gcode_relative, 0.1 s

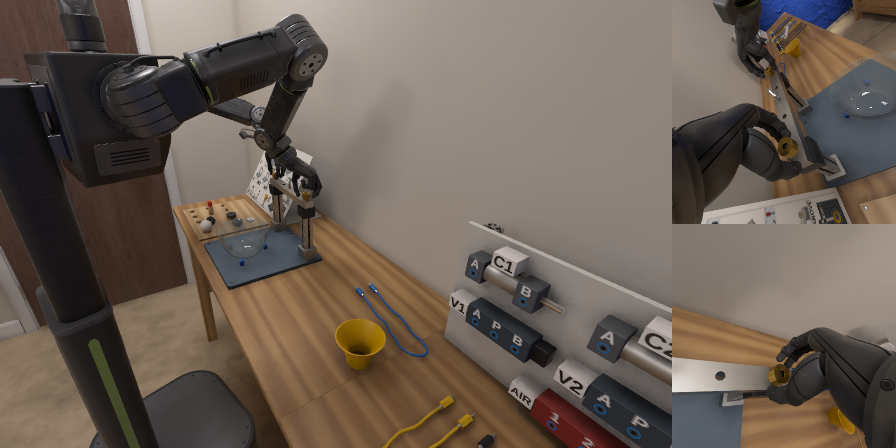R 493 -128 226, 0 0 -100, 70 -72 0, 34, tips 12 16 104, 20 62 106, 5 62 105, -9 34 55, -18 33 50. L 545 99 225, 0 2 -100, 6 100 2, 34, tips 13 -16 104, 20 -63 105, 6 -63 105, -8 -34 54, -18 -33 49. Base. Camera -139 -853 590, 65 62 -44, 69 -72 2

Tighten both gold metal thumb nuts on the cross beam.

T1 G91 G1 X-0.2 Y0.7 Z-0.7 A0.3 B-0.1 C9.3 S33.9
T2 G91 G1 X0.2 Y-0.6 Z-0.7 A-0.1 B-0.3 C8.9 S34.0
